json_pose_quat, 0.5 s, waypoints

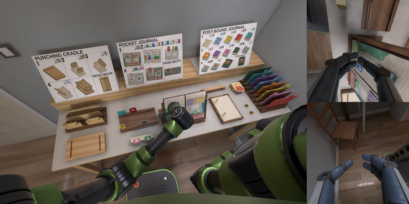R 59 -604 998, -71 -1 -71, 3 100 -4, 21, tips 0 -20 145, 12 18 147, -12 18 146. L 429 -186 965, 16 -5 -99, 99 6 16, 0, tips 0 6 146, 12 -8 147, -12 -8 147. Base. Camera 100 -15 1704, 52 -9 -85, -18 -98 0
{"right": {"position": [0.059, -0.604, 0.998], "rotation": [0.382, -0.020, -0.924, 0.012], "gripper": 0.021, "thumb": [0.000, -0.020, 0.145], "index": [0.012, 0.018, 0.147], "middle": [-0.012, 0.018, 0.146]}, "left": {"position": [0.429, -0.186, 0.965], "rotation": [0.076, 0.686, 0.722, 0.039], "gripper": 0.000, "thumb": [0.000, 0.006, 0.146], "index": [0.012, -0.008, 0.147], "middle": [-0.012, -0.008, 0.147]}, "base": [0.000, 0.000, 0.000]}

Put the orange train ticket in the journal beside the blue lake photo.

{"right": {"thumb": [0.000, -0.020, 0.146], "index": [0.012, 0.019, 0.147], "middle": [-0.012, 0.019, 0.146]}, "left": {"position": [0.429, -0.183, 0.960], "thumb": [0.000, 0.000, 0.143], "index": [0.012, -0.003, 0.145], "middle": [-0.012, -0.003, 0.145]}}
